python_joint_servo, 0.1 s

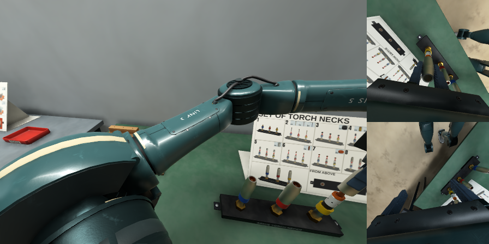R joints 115 48 -68 118 -53 115 -98, 300 -185 341, 0 0 -100, 0 100 0, 110. L joints 101 -3 -85 58 -83 100 -38, 511 -58 218, 1 1 -100, -98 18 -1, 28. Torso joints 376. Base. Head 50 32. Camera 87 68 486, 55 65 -53, 77 -64 0
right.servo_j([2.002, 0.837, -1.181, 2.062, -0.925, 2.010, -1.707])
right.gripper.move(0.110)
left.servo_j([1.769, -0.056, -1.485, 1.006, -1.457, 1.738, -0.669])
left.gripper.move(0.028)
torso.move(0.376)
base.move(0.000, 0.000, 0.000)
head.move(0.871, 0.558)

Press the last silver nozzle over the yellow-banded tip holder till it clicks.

left.servo_j([1.753, -0.048, -1.494, 1.027, -1.465, 1.723, -0.659])
left.gripper.move(0.017)
